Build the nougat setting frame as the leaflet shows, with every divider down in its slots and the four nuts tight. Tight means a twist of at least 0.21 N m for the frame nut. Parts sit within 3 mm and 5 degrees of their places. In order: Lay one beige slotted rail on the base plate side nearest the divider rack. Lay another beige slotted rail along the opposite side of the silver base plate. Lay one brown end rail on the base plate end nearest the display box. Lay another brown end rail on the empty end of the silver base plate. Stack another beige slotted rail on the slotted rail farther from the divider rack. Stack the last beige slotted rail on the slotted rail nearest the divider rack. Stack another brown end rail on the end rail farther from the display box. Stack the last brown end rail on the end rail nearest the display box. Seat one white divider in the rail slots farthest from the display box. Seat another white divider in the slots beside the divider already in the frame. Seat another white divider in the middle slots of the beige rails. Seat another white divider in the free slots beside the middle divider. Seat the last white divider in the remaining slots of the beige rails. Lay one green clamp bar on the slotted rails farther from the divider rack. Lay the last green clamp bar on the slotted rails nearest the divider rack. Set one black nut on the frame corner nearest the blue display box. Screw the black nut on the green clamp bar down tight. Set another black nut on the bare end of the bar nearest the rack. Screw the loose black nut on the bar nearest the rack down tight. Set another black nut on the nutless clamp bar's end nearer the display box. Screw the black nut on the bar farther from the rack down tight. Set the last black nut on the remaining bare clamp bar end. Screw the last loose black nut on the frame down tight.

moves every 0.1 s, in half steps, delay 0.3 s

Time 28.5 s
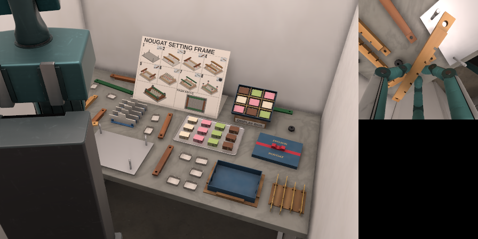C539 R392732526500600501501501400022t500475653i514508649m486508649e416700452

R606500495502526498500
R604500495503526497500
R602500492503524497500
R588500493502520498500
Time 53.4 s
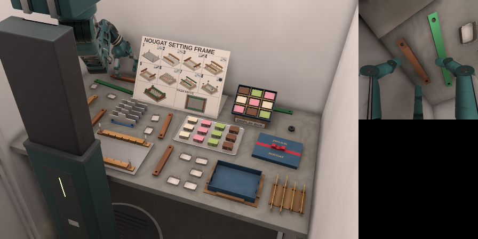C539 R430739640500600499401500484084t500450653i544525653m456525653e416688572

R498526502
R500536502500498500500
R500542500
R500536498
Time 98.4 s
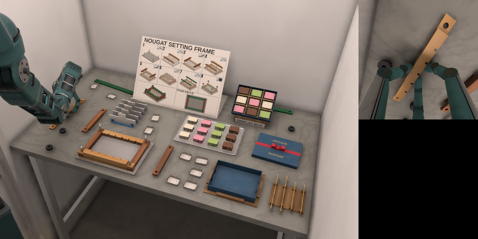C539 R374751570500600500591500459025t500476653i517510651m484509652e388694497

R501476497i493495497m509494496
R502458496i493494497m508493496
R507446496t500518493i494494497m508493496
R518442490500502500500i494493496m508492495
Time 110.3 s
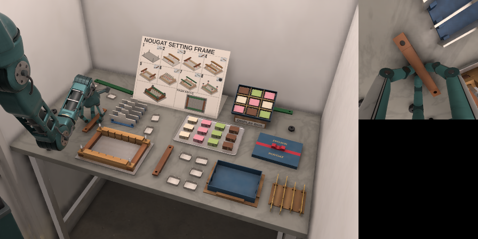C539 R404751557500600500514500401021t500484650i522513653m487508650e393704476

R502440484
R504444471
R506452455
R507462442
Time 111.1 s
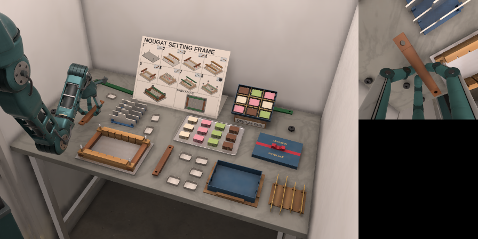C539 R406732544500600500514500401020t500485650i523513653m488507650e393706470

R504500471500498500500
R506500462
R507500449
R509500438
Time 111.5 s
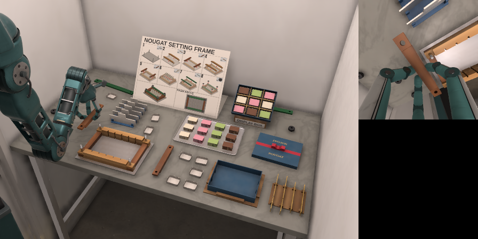C539 R407731536500600500515500401020t500485650i523513653m488507650e392707465

R508504437498498501500
R507508447
R504510463
R502512482
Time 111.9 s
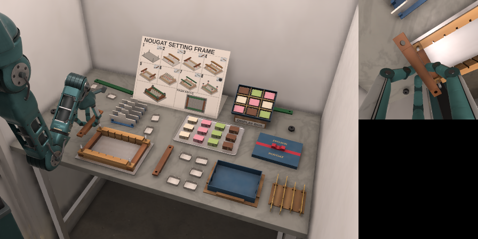C539 R408731524500600500516500401020t500485650i523513653m488507650e389709455

R499512496
R500506500
hold
hold
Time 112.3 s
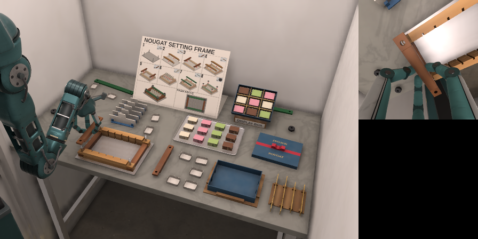C539 R409734519500600500516500401020t500485650i523513653m488507650e387709450

R496504501497502492500
R492510503495502486500
R494514502497502488500
R496516501
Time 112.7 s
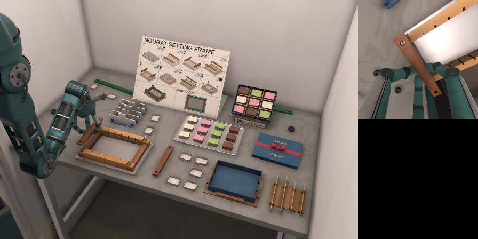C539 R409734519502600499515499401020t500485650i523513653m488507650e387709450

R498514501499500498500
R500510500
R502508499
R500508500
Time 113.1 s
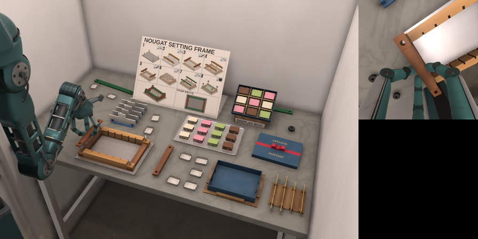C539 R408737519507600497515496401020t500485650i523513653m488507650e386709448

R500506500
hold
hold
hold
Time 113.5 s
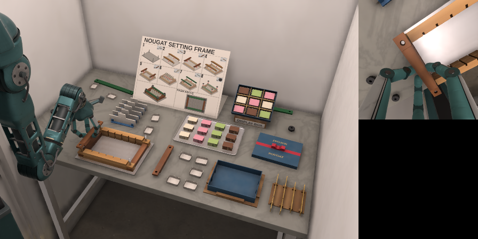C539 R408739519507600497515496401020t500485650i523513653m488507650e386709447

R500508500
R498518501
R498522501
R498520501
R498518501
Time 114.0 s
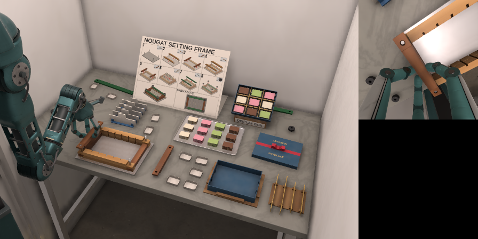C539 R408740519507600497515496401020t500485650i523513653m488507650e386709446

R497518499
hold
hold
hold
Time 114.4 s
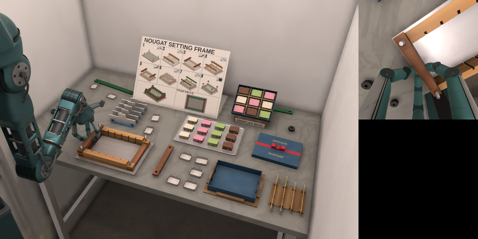C539 R408745519507600497515496401020t500486650i523513653m488507649e385709445

Ri483490492m507496496
Rt500499499i488493494m502499498
Rt500489502i497498498m492505502
R500502500t500483503i504502499m485509503
Rt500484503i505503500m484509504
Rt500491501i505503500m489506502
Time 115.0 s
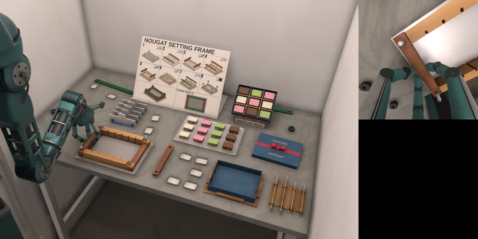C539 R408745519508600497515496401023t500483650i523514653m487508649e385709445

Rt500497500i503501500m496502500
hold
R500496500i499500500
R500484500
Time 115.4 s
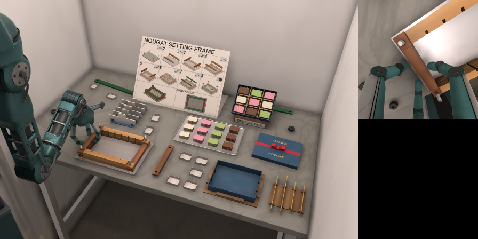C539 R408746519507600497515496401048t500468652i528516652m472516653e385709445

R502470499
R508458497499504498500
R515452494502504499500
R531458489508492497500
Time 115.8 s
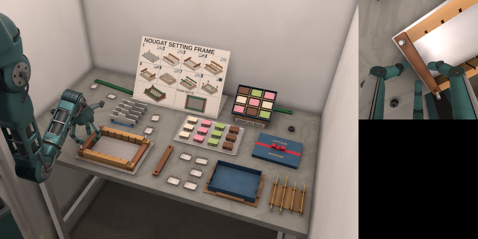C539 R408742519507600497515496401047t500468652i528516652m472516652e385709446

R546468483513478494500
R550480481514458488500
R544490483515442483500
R537494487514436478500
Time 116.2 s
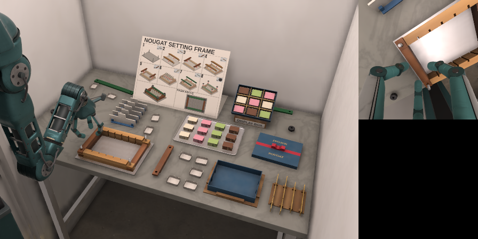C539 R414733517510599503521501402047t500468652i528516652m472516652e386709447

R532496490512436475500
R532498490510436469500
R532500490510438464500
R531500489508442461500
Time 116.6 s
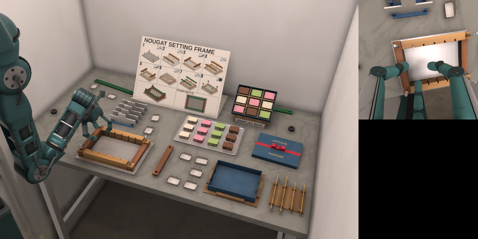C539 R423731514520596520562504421047t500468652i528516652m472516652e384709446

R530502487506446455500
R530502487505448451500
R530502487501450448500
R531502489494452448500
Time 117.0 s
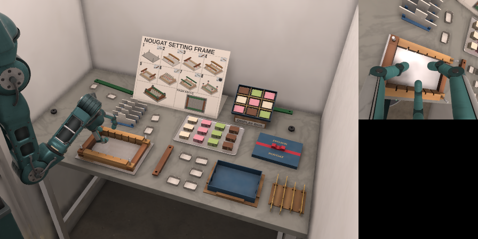C539 R430731512534586538588485455047t500468652i528516652m472516652e381709444

R531502489486454447500
R532502490481456447500
R532502490475458449500
R532502490469458451500
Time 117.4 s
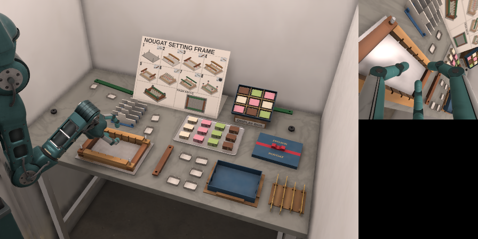C539 R437732510548572550586450489047t500468652i528516652m472516652e377708441

R532500490464460454500
R532498490461462456500
R532498490458462459500
R532500490454460461500
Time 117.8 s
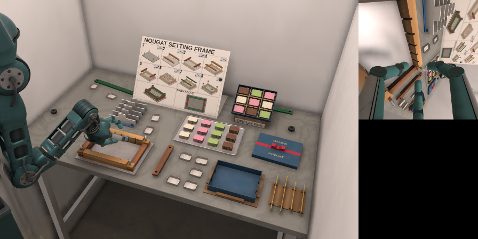C539 R444732508556564553560425527047t500468652i528516652m472516652e378708441

R533500492453460462500
R535498491450460466500
R534500489448462473500
R534500489448460480500
